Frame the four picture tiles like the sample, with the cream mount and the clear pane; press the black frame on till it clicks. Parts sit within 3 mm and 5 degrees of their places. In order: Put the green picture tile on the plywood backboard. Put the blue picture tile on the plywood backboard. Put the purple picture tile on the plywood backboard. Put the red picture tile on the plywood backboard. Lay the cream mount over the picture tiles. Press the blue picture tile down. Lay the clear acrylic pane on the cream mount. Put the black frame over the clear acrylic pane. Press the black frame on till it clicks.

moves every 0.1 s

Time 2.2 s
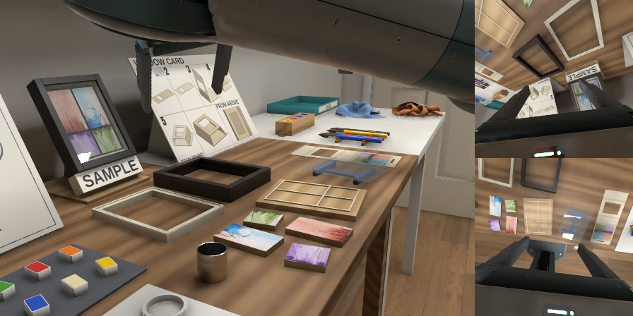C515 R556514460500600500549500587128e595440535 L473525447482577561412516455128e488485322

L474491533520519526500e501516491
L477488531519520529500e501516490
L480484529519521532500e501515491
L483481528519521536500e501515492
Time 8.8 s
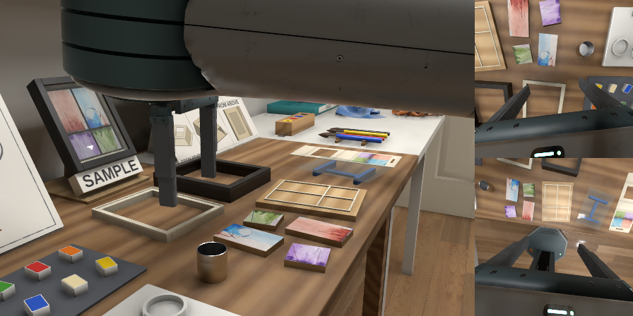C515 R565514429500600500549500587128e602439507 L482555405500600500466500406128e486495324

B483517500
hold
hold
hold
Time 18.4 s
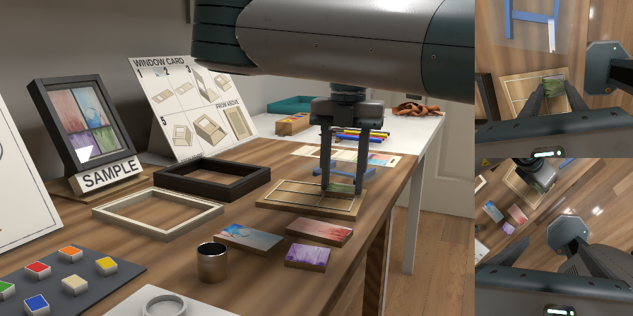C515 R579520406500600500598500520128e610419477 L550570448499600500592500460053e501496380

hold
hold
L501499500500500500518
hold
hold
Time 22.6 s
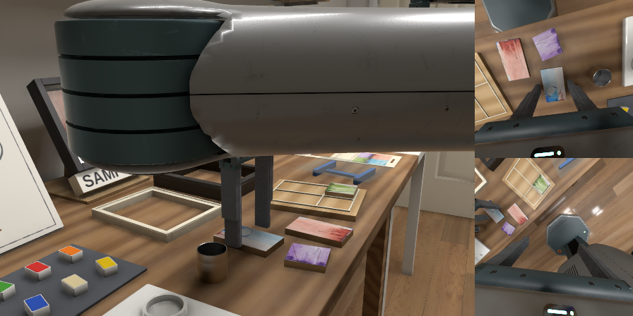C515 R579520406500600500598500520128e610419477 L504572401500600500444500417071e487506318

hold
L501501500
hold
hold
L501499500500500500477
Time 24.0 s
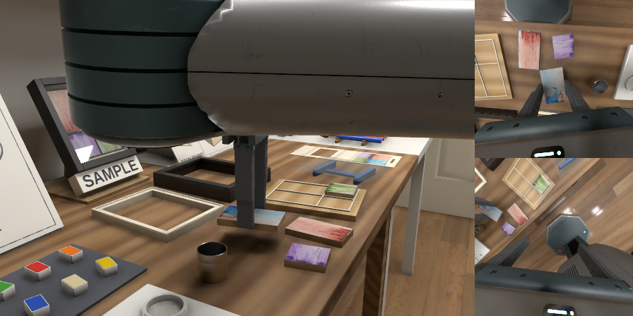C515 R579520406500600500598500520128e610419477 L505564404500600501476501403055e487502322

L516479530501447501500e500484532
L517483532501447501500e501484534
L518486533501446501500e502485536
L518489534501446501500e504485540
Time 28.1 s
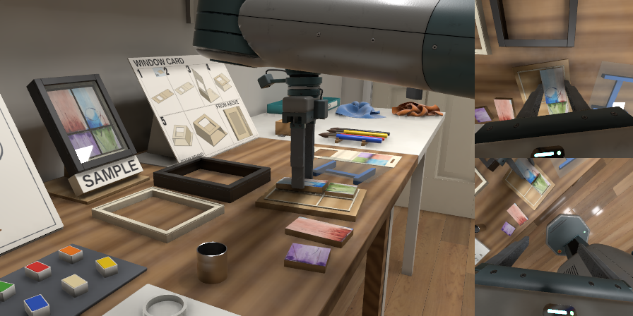C515 R579520406500600500598500520128e610418477 L532569456501600493540506591055e502493382

L500500500503500501500
L500502500505500501500
L501502499506500501500
L500502498505500500500
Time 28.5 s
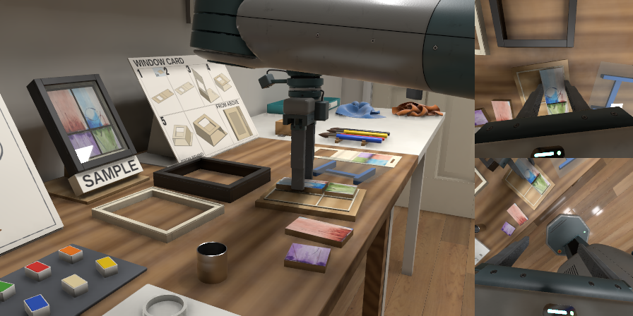C515 R579520406500600500598500520128e610418477 L532570456500600497540503592055e500494380

L501501498503500500500
L501500499
hold
hold
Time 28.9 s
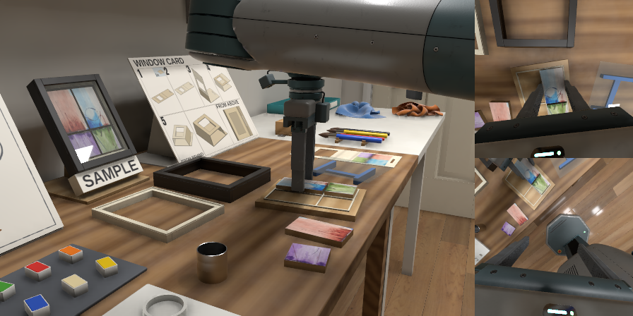C515 R579520406500600500598500520128e610418477 L532570456500600500540500592055e500494378

L501499499500500500514
hold
hold
hold
R501502507500501500500 L500492497
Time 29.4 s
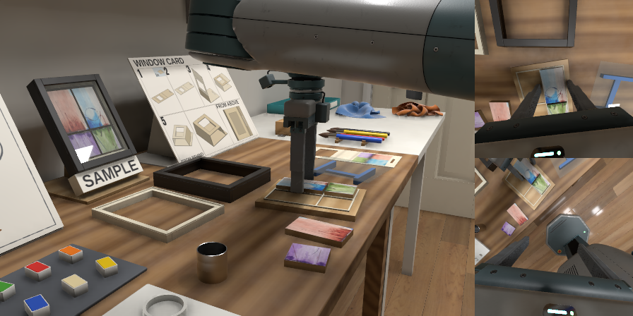C515 R579520406500600500598500520128e610418477 L532570456500600500540500592069e500494378

R501507522500503500500 L499480494
R501513540500505500500 L498469483500499500500
R501518554500506500500 L497466466500498500500
R502521562500507500500e524525553 L495469450
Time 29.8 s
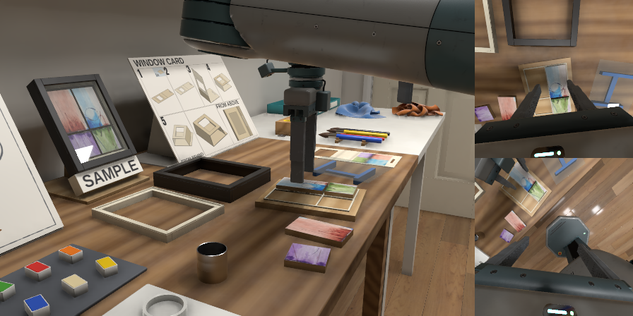C515 R579523416500600500599500516128e613422486 L531563452500600500539500592069e498490374

R501522565500508500500e528528554 L494476438500498500500e482482445
R501522566500508501500e532530552 L493482432500498500500
R501523567501508500500e532532551 L493488429499498500500
R501523568501508500500e534534549 L493492429499498500500
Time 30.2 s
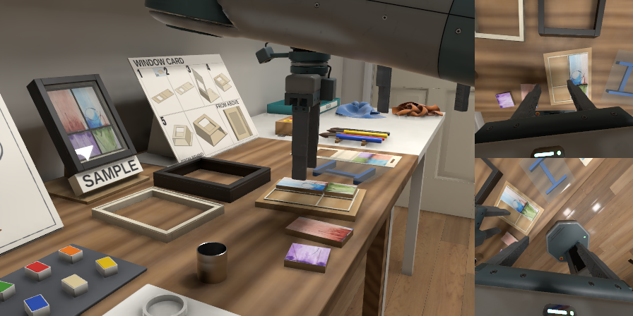C515 R579530437500600499600500508128e622431503 L529557432499600501537499593069e493484356

R502523568501508500500 L493496428499498499500
R502523568501509500500 L493499428499498499500
R501523568501509501500e537539539 L493502427499497499500
R501523568502509500500e537538535 L493506428
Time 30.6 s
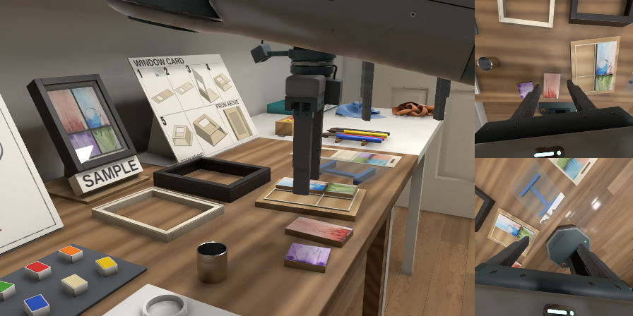C515 R579538458500600498600500499128e634443518 L527556410500600501535499594069e489484334

R501523568502508500500e536545535 L493510429499497500500
R501522568502508500500e535551534 L494517437
R500522569501508500500e535557533 L495524451
R500523570501509500500e534556528 L497526469
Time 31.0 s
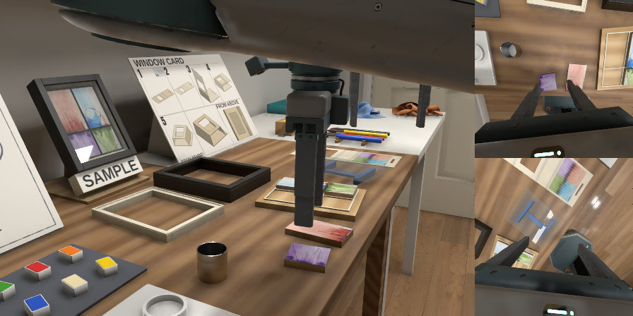C515 R579545479500600499599500490128e646459529 L525560390499600501533499595069e490488313

R501523570501509500500 L499522483
R501522566502508500500 L500514493
R501519558502507501500e523535512
R501514544502505500500e515528509
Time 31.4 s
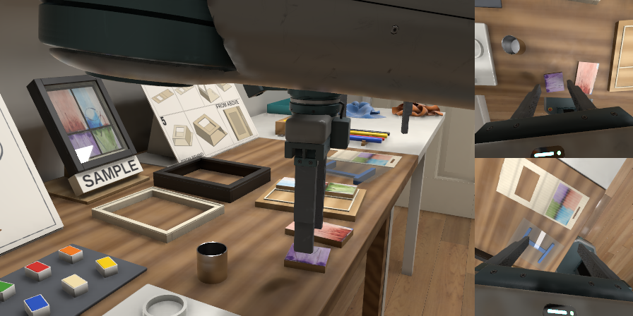C515 R579552500500600499598500481128e656473535 L524566386500600500533500595069e490492309

R500508527e507519506
hold
R500500504501501500500
hold
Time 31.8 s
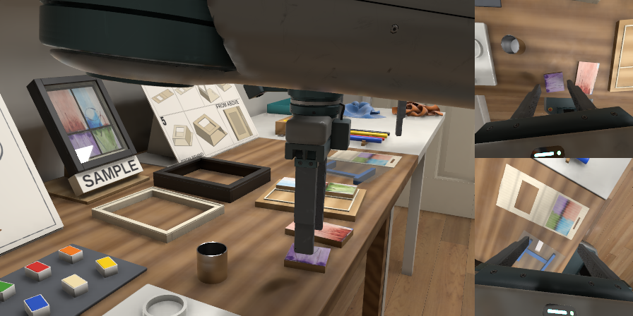C515 R579555507500600500598500479128e658478537 L524566386500600500533500595069e490492310

hold
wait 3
R500498498
hold
R499498498
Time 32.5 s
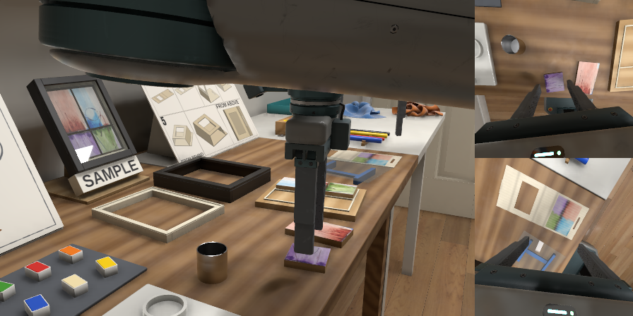C515 R579554507500600500598500478128e658478537 L524566386500600500533500595069e490492310

R500499498
hold
hold
hold
L500508500
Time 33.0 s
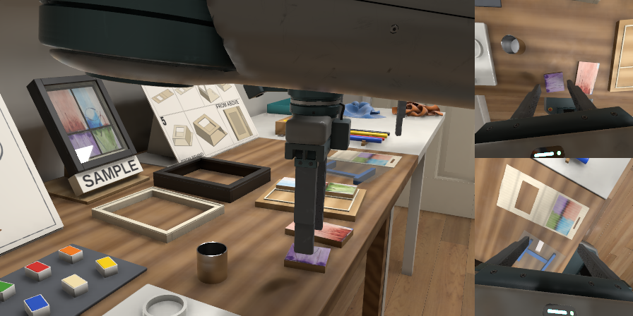C515 R579554507500600500598500478128e658478537 L524566386500600500533500595069e490492310

L500516500
L500521500
L500519500
L500512499
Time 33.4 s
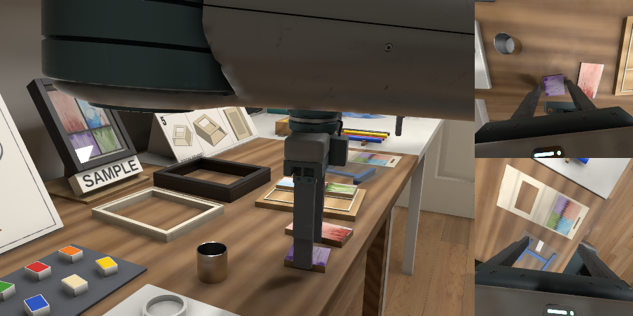C515 R578554507500600500598500478128e658478537 L524572387500600500533500595069e489496310

hold
hold
L501500499
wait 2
L501499499500500500477
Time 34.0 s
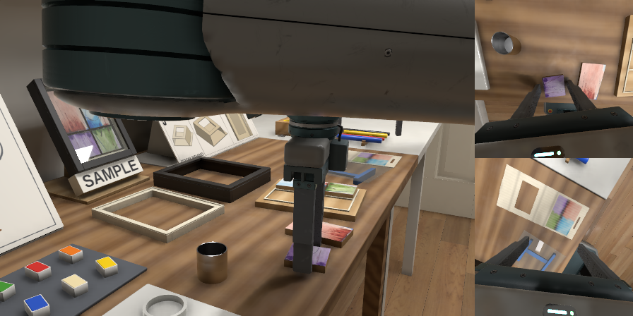C515 R579554507500600500598500478128e658478537 L524573387500600500533500595069e489497310

hold
hold
hold
L501492501500504500500
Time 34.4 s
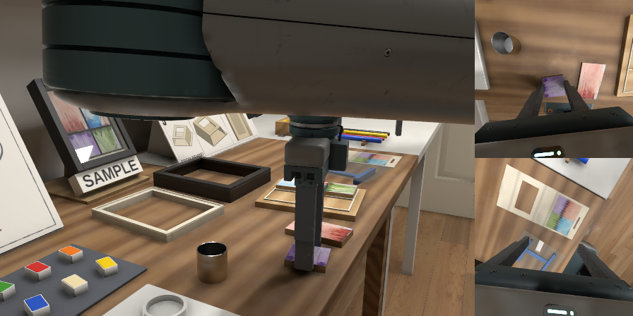C515 R579554507500600500598500478128e658478537 L524573387500600500533500595053e489497310

L502479503500510500500
L505468512500521501500e500478514
L511464525500533501500e499475531
L516467538500542502500e499475549
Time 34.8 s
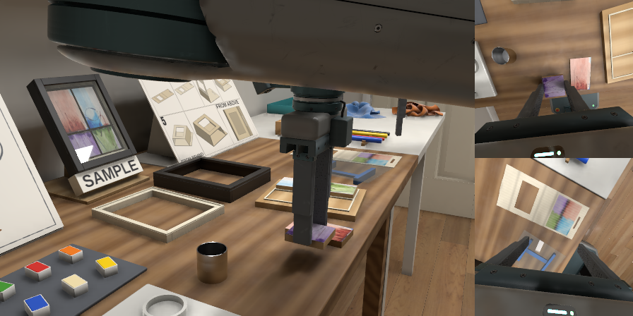C515 R579554507500600500598500478128e658478537 L526564391499600500554501584053e489492314

L520474547500547502500
L522482552500549503500
L523487554501550503500
L524492555501550503500
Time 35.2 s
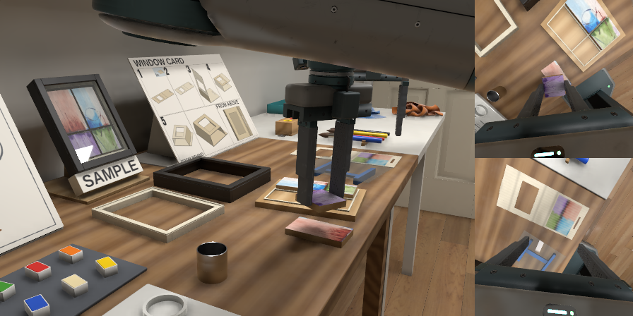C515 R579555507500600500598500478128e658478537 L531559405496600500586503551053e489487333

L525495556502550502500
L525500556502550502500e509504558
L525504556503550501500
L523511550503546501500
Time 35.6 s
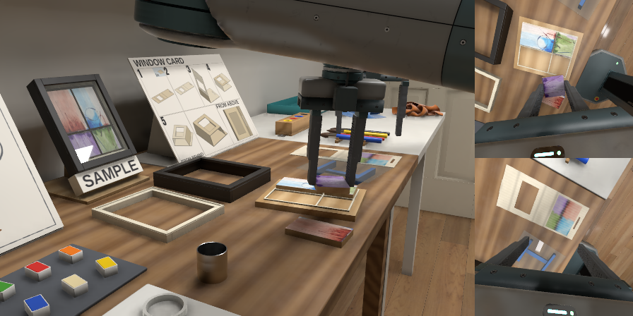C515 R579555507500600500598500478128e658478537 L540559425496600504600505492053e491487353

L519519541503540501500
L513522527502529501500
L507520514
L503513505
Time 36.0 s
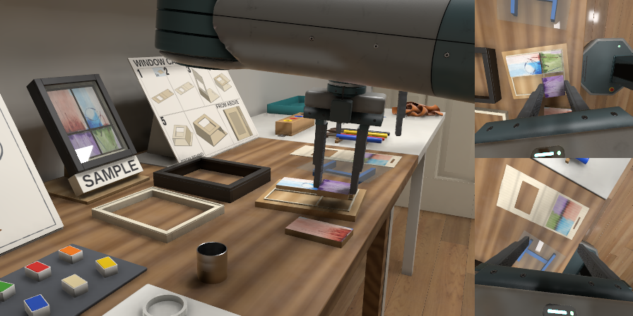C515 R579555507500600500598500478128e658478537 L544565435497600507593506463053e493493363

L502506501501503500500
L501502499
hold
hold
hold
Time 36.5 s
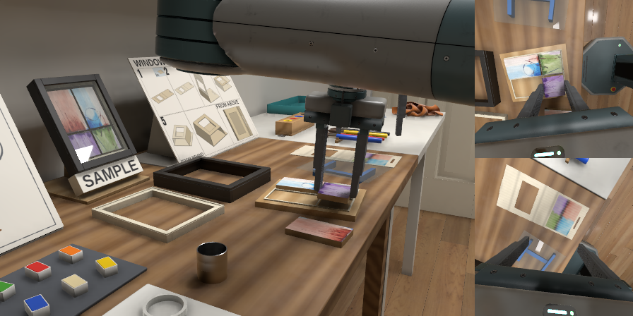C515 R579554507500600500598500478128e658478537 L544566435497600508592506461053e493495363

hold
L500503499
L500507500501501500500
L500508500501502500500
L500507499
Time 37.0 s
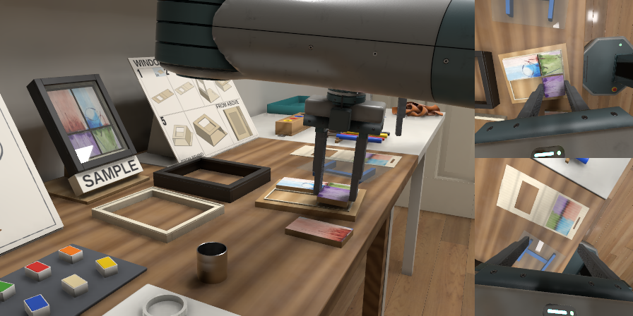C515 R579555507500600500598500478128e658478537 L544568435497600508591506460053e493496363

hold
L501502498
hold
L502500497
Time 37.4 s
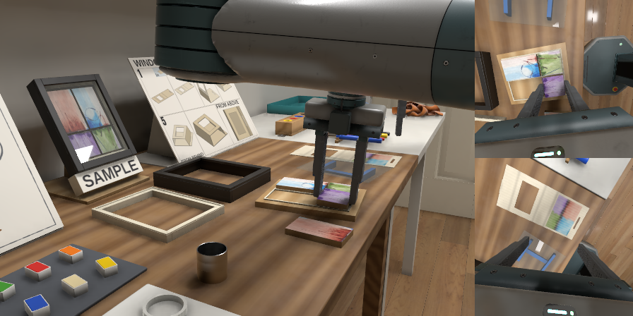C515 R579555507500600500598500478128e658478537 L544569435497600509591506460053e493497363

L501500497498500500500
L501501497496500499500
L500501499494500498500
L500502500493500497500
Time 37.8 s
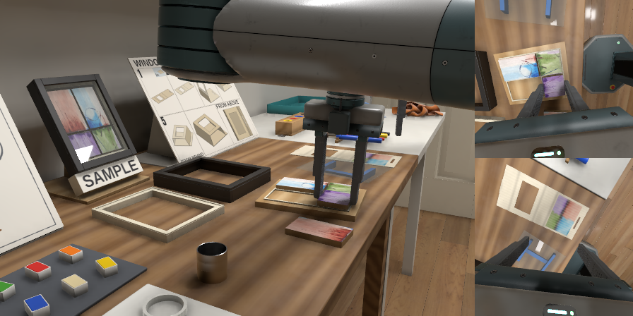C515 R579555507500600500598500478128e658478537 L544570434498600504591503459053e493497364

hold
hold
L500500499499500500500
hold
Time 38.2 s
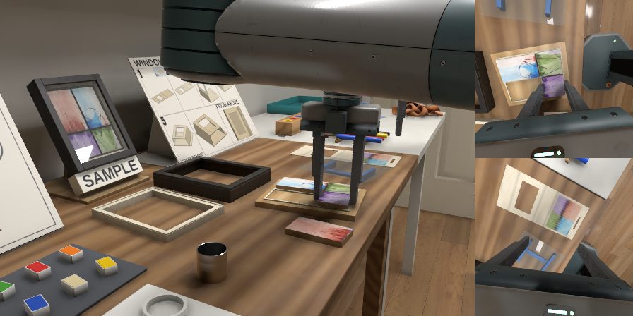C515 R579554507500600500598500478128e658478537 L544570435500600501591500459053e494497366

hold
hold
hold
L500499499500500500540
L500499499500500500540
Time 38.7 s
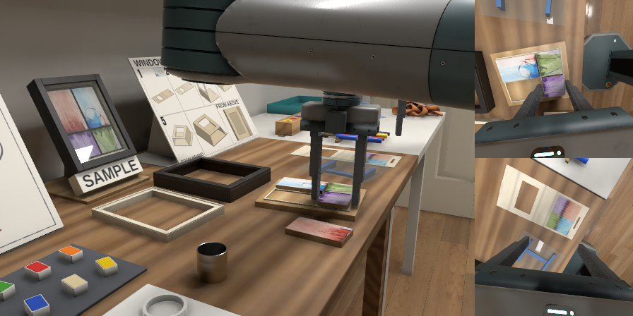C515 R579555507500600500598500478128e658478537 L544570435500600500591500459077e494497366

L500499499500500500540
L501499499500500500517
hold
hold
L499492496
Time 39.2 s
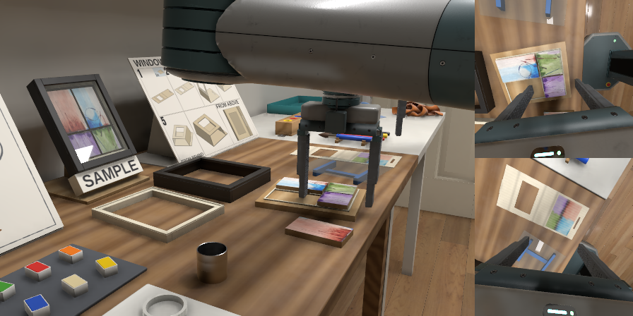C515 R579555507500600500598500478128e658478537 L544570435500600500591500459109e494497366

L497480492500502500500
L492471480500504500500
L485469463500506500500e490480461
L478475448500508500500
